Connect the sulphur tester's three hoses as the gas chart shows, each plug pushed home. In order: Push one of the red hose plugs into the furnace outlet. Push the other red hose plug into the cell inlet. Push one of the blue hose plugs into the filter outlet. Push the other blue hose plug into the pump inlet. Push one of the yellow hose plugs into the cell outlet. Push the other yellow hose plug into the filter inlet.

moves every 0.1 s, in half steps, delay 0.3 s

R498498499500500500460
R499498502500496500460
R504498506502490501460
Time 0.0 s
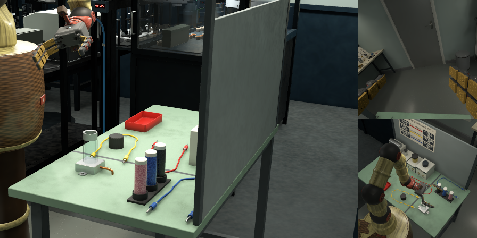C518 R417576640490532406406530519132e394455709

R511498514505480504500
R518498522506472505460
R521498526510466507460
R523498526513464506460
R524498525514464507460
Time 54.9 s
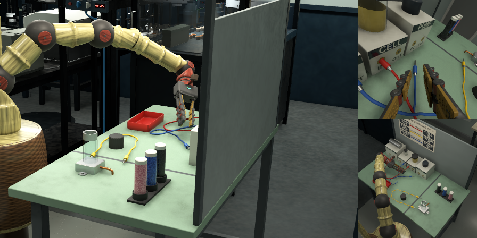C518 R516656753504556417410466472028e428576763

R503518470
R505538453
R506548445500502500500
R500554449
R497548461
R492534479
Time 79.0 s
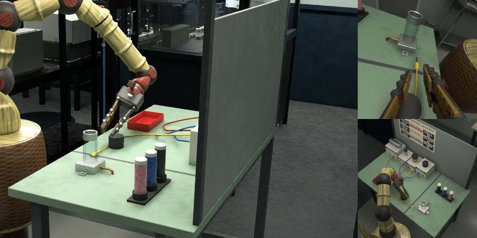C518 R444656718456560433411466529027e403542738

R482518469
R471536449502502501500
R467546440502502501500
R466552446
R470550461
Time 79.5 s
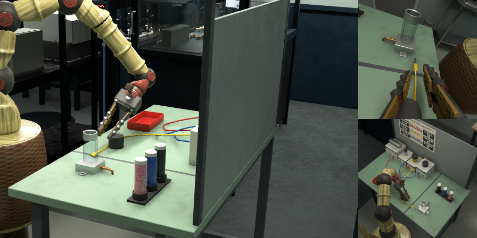C518 R441660713455560434411466531027e403543736

R478538481
R486524491
R493510497
hold
R495502497500500500473
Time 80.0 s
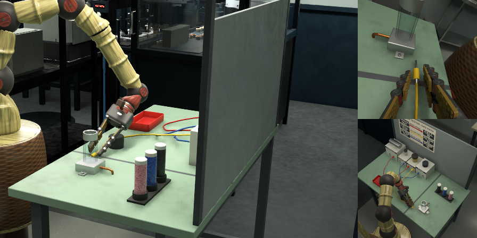C518 R435671705454559434411466531027e405547733

hold
hold
hold
R495502497e488518492
hold
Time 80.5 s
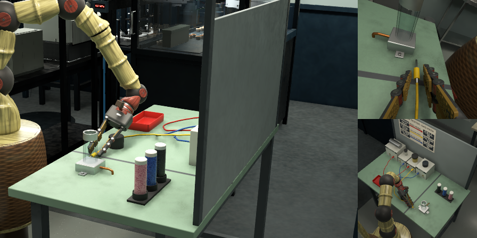C518 R435671704455559434411467531022e405547733

hold
hold
Re485516495
hold
hold
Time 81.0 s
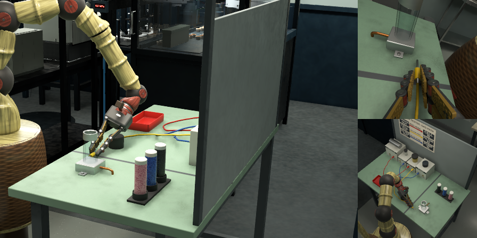C518 R435671704454559434411466531013e406547733

hold
R500480500501496498500
R501456503501492498500
R503422508501486498500
R503400517500480500500
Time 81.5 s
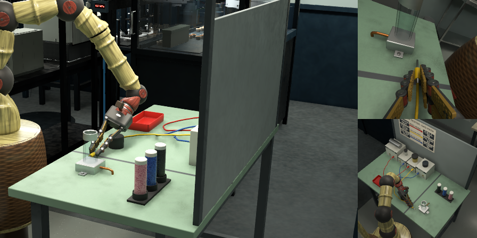C518 R435671704454559434411466531013e404547733

R507394537499476502500
R511404556499476502500
R519430580497478501500
R530454594497478501500
R547478598498474504500
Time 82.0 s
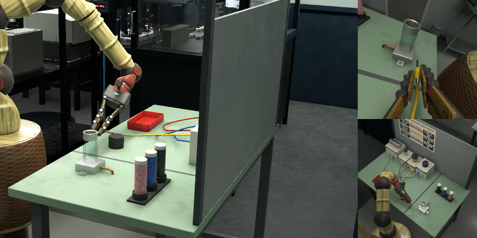C518 R437647714469560426407467512013e389534734

R565490591499468502500
R580498583500464500500
R588502575501462498500
R593504571503460499500
R595504570500460500500
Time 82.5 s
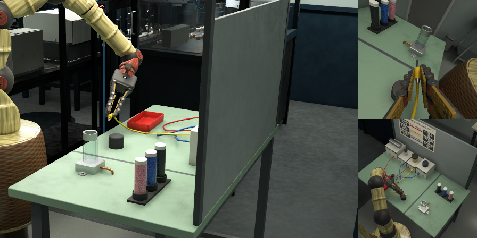C518 R452643737488558420407465489013e391536746

R596504568500460500500
R598504569501460498500
R597504566501458498500
R599502567501458498500
R599502567501458498500
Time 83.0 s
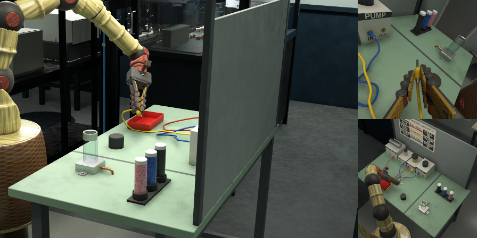C518 R474644753512558420415465462013e397542757

R601500566501460498500
R600500563501460498500
R600498563501460498500
R599498563501458498500
R599502563501458498500
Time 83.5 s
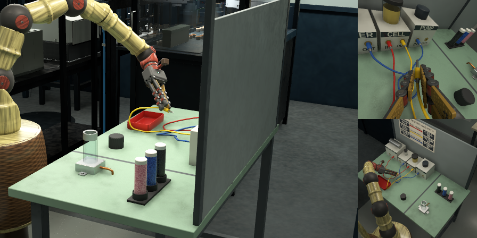C518 R502644771540558429434464434013e403549764

R600518555502460496500
R597536542501464498500
R583558522503472499500
R566568505503478499500
R545560495501486498500
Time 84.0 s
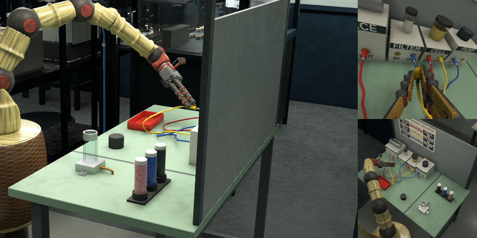C518 R527649785560558445458464417013e410557767

R528542493501490498500
R512518497
hold
hold
hold
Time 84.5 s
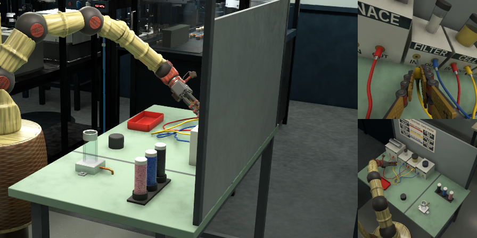C518 R536660785566558451466465413013e416565767

hold
hold
hold
hold
hold
R499496497
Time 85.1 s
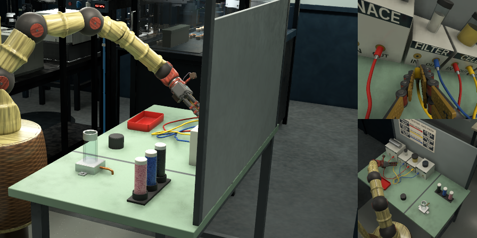C518 R536661785566558451466465413013e416565767

R502496496
R504494495
R505494494
R505494494
R507494495500498500500
R509494495
R510496494
R508496493
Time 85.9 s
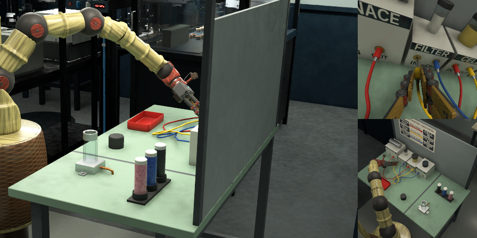C518 R537661784566558451466465413013e417566767

R508496493
R507496495
R509496495
R509496495
R510496494
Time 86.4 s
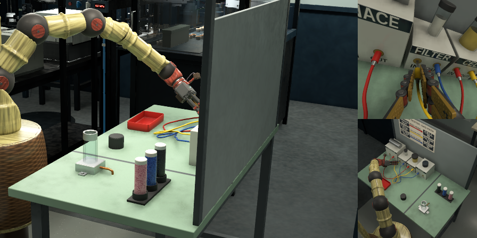C518 R540660783566558452467465412013e419567766

R512496493
R514494493
R512494493501500498500
R512494494
R515494492500498496500
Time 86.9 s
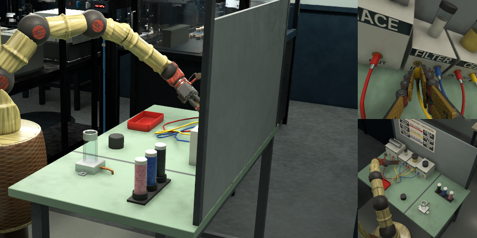C518 R543660782565558451466465413013e420568766

R518492491499496493500
R520492490498494490500
R523492489497494488500
R518494491498498490500
R515492492
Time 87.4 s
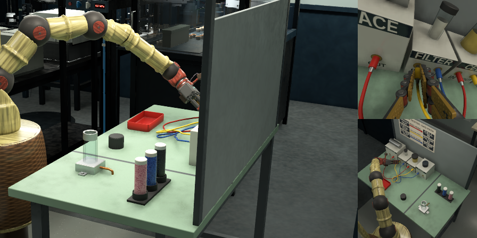C518 R545660782568556452467465412013e421569765

R518492491
hold
hold
R515494492
R510494494
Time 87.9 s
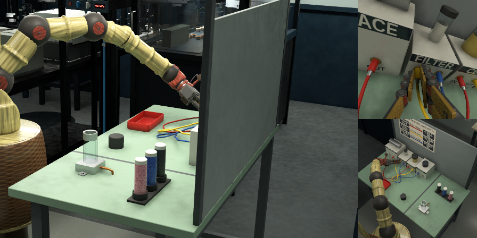C518 R546660781569554452466465413013e422570766

hold
hold
R502494496
R494494499499498497514
hold
R494494499
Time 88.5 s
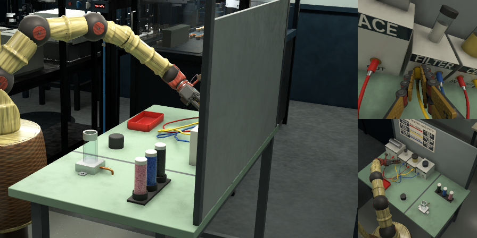C518 R546660781569554452466465412013e421570765

hold
hold
hold
hold
hold
